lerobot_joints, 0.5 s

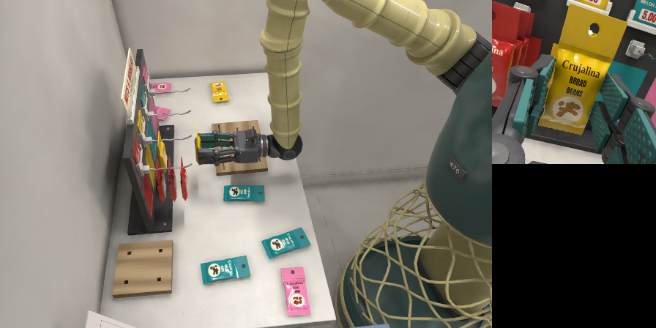R joints 124 7 -3 130 3 98 -1, 730 -314 154, 98 -18 3, -18 -98 0, 47. Torso joints 604. Base. Camera 836 439 951, -19 -63 -75, -96 28 0
{"j1.pos": 123.7, "j2.pos": 7.2, "j3.pos": -2.8, "j4.pos": 129.9, "j5.pos": 2.9, "j6.pos": 98.3, "j7.pos": -1.2, "grip.pos": 42, "t1.pos": 604.4, "forward.pos": 0.0, "left.pos": 0.0, "turn_left.pos": 0.0}

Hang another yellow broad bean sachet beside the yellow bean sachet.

{"j1.pos": 122.7, "j2.pos": 7.3, "j3.pos": -3.1, "j4.pos": 125.9, "j5.pos": 2.2, "j6.pos": 95.2, "j7.pos": -1.1, "grip.pos": 40, "t1.pos": 604.4, "forward.pos": 0.0, "left.pos": 0.0, "turn_left.pos": 0.0}
